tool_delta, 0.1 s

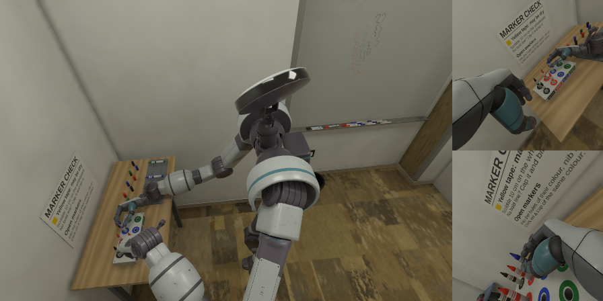R -617 1156 675, 1 0 -100, -100 3 -1, 9, tips 20 41 154, 34 70 155, 9 71 155. L -417 1012 439, 0 100 0, 96 0 -28, 40, tips 21 -28 153, 34 -88 154, 9 -88 154. Base. Camera 2056, -3 69 72, 100 5 0

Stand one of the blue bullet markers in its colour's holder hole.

R489500500500493500491t501513496i499493498m499494498 L500500500500500500501t500500500i500501500m500501500 B500500500
